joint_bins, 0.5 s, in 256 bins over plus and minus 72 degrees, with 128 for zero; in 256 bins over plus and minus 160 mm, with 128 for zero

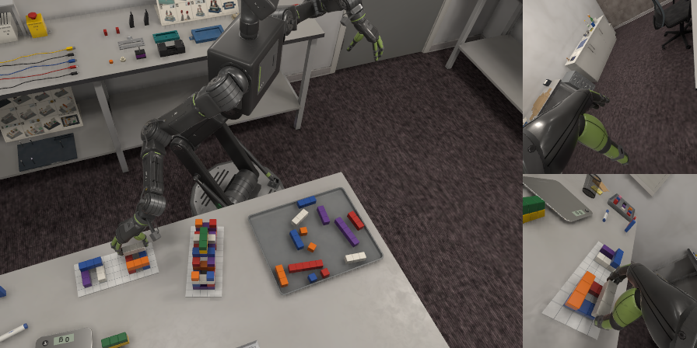R joints -48 18 69 99 14 -82 82, -82 -676 68, 3 -3 -100, -70 -71 0, 69, tips 16 4 125, 23 88 126, 6 88 125, -10 43 56, -22 42 51. L joints 20 72 12 134 73 -98 38, 366 344 367, 0 0 -100, -100 0 0, 96, tips 15 12 123, 21 -106 124, 4 -106 125, -13 -107 122, -28 -104 102. Torso joints 445. Base. Camera 542 -1142 1469, -21 55 -81, 90 42 6

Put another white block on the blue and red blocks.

131 128 125 124 125 132 129 143 128 128 128 128 128 128 128 128 128 128 128 128 128 128 128 128 128 128 128 128 128 128 255 128 128 128 128 128 128 128 128 128 128 128 128 128 128 128 128 128 128 128
